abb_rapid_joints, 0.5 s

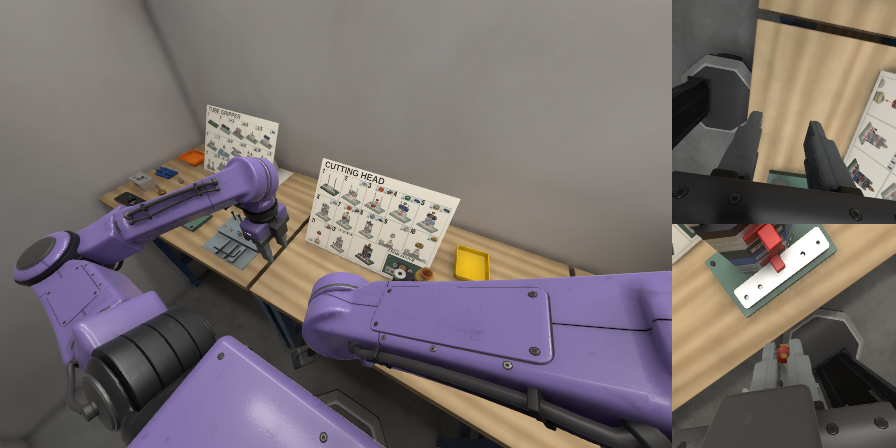R joints 157 -8 71 122 -29 -67 145, 266 50 200, 29 -15 -94, -43 -91 1, 12. L joints 151 97 43 137 -37 -131 1, 334 335 201, 0 0 -100, 100 0 0, 42. Torso joints 786. Base. Camera 117 40 651, 59 33 -73, 49 -87 0
T_ROB_R: MoveAbsJ [157.0,-7.6,70.9,122.0,-29.3,-66.7,145.4], vmax, fine, tool0;
T_ROB_R: g_MoveTo 11.9;
T_ROB_L: MoveAbsJ [151.1,97.5,42.6,137.3,-36.7,-131.2,1.4], vmax, fine, tool0;
T_ROB_L: g_MoveTo 41.9;
Set_torso [785.8];
Set_base [0.0,0.0,0.0];

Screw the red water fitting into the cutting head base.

T_ROB_R: MoveAbsJ [139.7,-15.1,54.2,113.0,-49.7,-55.8,143.4], vmax, fine, tool0;
T_ROB_R: g_MoveTo 0.5;
T_ROB_L: MoveAbsJ [151.1,98.0,42.9,137.4,-36.5,-131.6,1.6], vmax, fine, tool0;
Set_base [0.1,0.0,0.0];
